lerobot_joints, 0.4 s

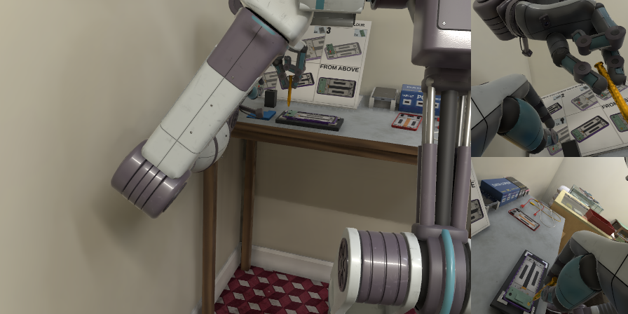R joints 117 -19 -109 66 -76 115 6, 587 259 939, -1 -9 -100, -21 -97 9, 0, tips 21 46 153, 25 69 155, 9 56 79. L joints 10 34 3 111 23 11 24, 672 355 903, 88 -31 -36, -41 -10 -91, 0, tips 22 -45 154, 25 -71 155, 9 -55 93. Torso joints 461. Base. Camera -817 214 1254, 92 13 -37, 15 -99 3
{"right_j1.pos": 117.5, "right_j2.pos": -19.3, "right_j3.pos": -108.6, "right_j4.pos": 65.7, "right_j5.pos": -76.1, "right_j6.pos": 115.3, "right_j7.pos": 5.6, "right_grip.pos": 0, "right_thumb_x.pos": 21.3, "right_thumb_y.pos": 45.8, "right_thumb_z.pos": 152.9, "right_index_x.pos": 24.8, "right_index_y.pos": 69.0, "right_index_z.pos": 155.0, "right_middle_x.pos": 8.8, "right_middle_y.pos": 56.0, "right_middle_z.pos": 78.7, "left_j1.pos": 9.6, "left_j2.pos": 34.2, "left_j3.pos": 3.3, "left_j4.pos": 111.0, "left_j5.pos": 23.2, "left_j6.pos": 11.4, "left_j7.pos": 24.1, "left_grip.pos": 0, "left_thumb_x.pos": 22.0, "left_thumb_y.pos": -45.3, "left_thumb_z.pos": 153.7, "left_index_x.pos": 24.6, "left_index_y.pos": -70.9, "left_index_z.pos": 155.0, "left_middle_x.pos": 8.6, "left_middle_y.pos": -54.5, "left_middle_z.pos": 92.6, "t1.pos": 460.5, "forward.pos": 0.0, "left.pos": 0.0, "turn_left.pos": 0.0}

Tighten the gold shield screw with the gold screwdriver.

{"right_j1.pos": 117.2, "right_j2.pos": -19.4, "right_j3.pos": -108.7, "right_j4.pos": 65.5, "right_j5.pos": -76.3, "right_j6.pos": 115.2, "right_j7.pos": 5.5, "right_grip.pos": 0, "right_thumb_x.pos": 26.3, "right_thumb_y.pos": 63.9, "right_thumb_z.pos": 146.9, "right_index_x.pos": 27.5, "right_index_y.pos": 51.9, "right_index_z.pos": 148.7, "right_middle_x.pos": 8.8, "right_middle_y.pos": 56.0, "right_middle_z.pos": 78.6, "left_j1.pos": 9.6, "left_j2.pos": 34.2, "left_j3.pos": 3.3, "left_j4.pos": 111.0, "left_j5.pos": 23.2, "left_j6.pos": 11.4, "left_j7.pos": 24.1, "left_grip.pos": 0, "left_thumb_x.pos": 21.8, "left_thumb_y.pos": -45.4, "left_thumb_z.pos": 153.7, "left_index_x.pos": 24.4, "left_index_y.pos": -70.8, "left_index_z.pos": 155.6, "left_middle_x.pos": 8.6, "left_middle_y.pos": -55.1, "left_middle_z.pos": 92.7, "t1.pos": 460.5, "forward.pos": 0.0, "left.pos": 0.1, "turn_left.pos": 0.0}
